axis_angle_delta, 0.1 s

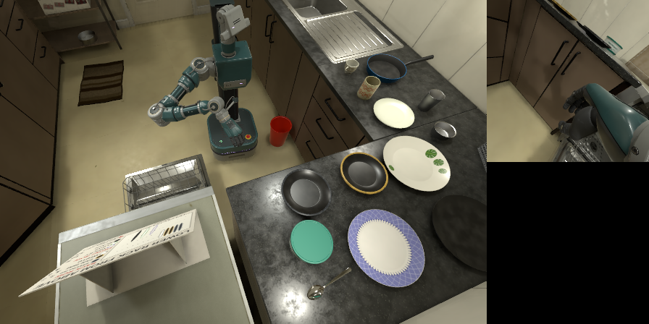R 473 -30 737, 13 15 -98, 87 45 19, 25, tips 15 27 124, 21 66 125, 4 67 125, -12 68 121, -28 70 109. Base. Camera 1141 -154 1729, -47 11 -88, 20 98 1

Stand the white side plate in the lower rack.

position: 0.0 0.0 2.3; gripper: 2.5; thumb: 0.0 0.0 0.0; index: 0.0 0.0 0.1; middle: 0.0 0.0 0.0; ring: 0.0 0.0 0.0; little: 0.0 0.0 0.0
